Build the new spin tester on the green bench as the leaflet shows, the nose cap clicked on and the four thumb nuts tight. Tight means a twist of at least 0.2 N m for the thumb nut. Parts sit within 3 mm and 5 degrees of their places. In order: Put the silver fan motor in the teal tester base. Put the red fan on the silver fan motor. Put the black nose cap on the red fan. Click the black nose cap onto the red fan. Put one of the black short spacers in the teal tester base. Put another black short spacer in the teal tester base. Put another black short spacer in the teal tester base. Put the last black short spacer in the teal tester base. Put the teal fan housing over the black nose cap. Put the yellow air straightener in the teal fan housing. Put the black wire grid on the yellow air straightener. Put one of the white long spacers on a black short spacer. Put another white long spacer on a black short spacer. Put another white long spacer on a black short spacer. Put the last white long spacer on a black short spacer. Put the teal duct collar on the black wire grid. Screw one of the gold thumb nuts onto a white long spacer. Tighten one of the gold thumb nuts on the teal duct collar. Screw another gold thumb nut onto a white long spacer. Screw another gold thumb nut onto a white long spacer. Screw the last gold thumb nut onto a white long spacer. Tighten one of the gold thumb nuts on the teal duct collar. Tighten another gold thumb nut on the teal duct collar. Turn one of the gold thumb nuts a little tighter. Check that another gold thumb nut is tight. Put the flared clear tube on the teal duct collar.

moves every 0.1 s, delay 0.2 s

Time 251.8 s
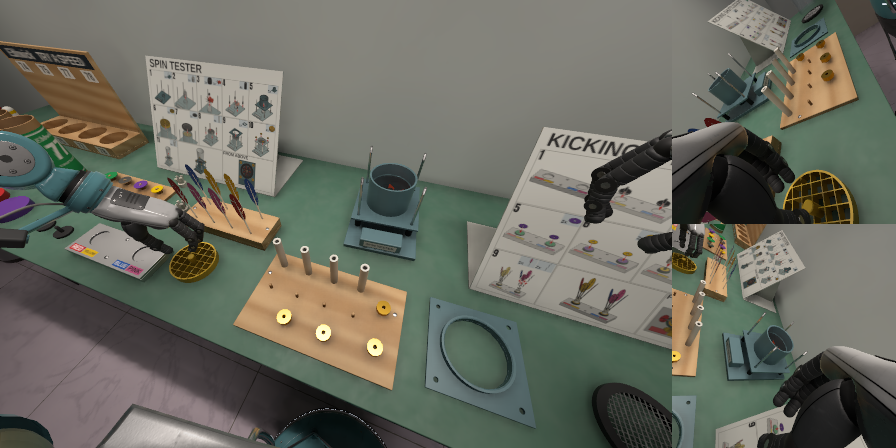C549 R575541288500600500451500587030t515525624i521569625m504569625e633524220 L423588311500600500403500477029t515475624i521431625m504431625e366535247 E512549

hold
hold
hold
L501500501
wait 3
L500505500
L500511500
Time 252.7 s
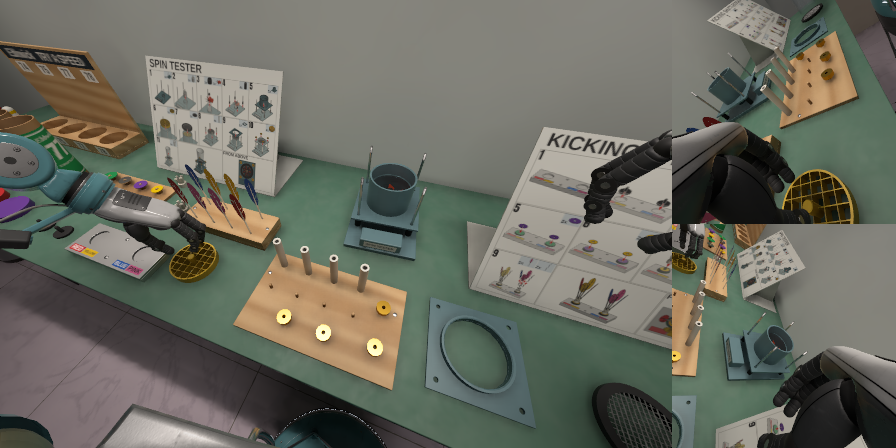C549 R575541288500600500451500587030t515525624i521569625m504569625e633524220 L423588312500600500403500477029t515475624i521431625m504431625e366535247 E512549

L500513500
L500512500
L500510500
L500508500
L500507500
